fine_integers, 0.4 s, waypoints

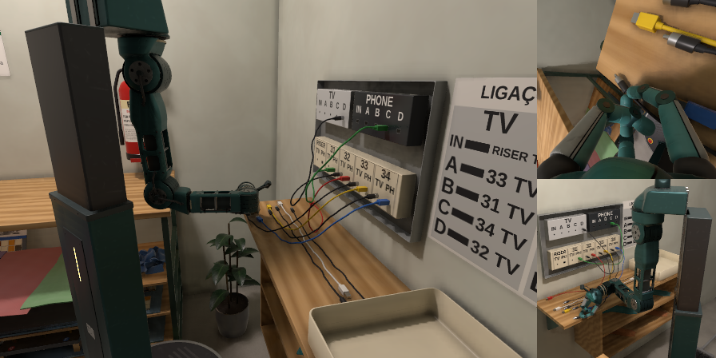R 402 -60 16, 50 49 -72, -51 -51 -69, 13, tips 0 29 104, 9 5 150, -6 3 148. Base. Camera -421 -826 493, 75 60 -30, 63 -78 1
40174,-5966,1592,-22239,9255,-3786,1348,0,2864,10443,875,505,14999,-553,319,14840,0,0,0

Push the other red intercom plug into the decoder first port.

41819,-5887,4863,-22405,8801,-3613,1515,0,2854,10450,-334,-200,14195,1115,-663,13567,-9,0,3
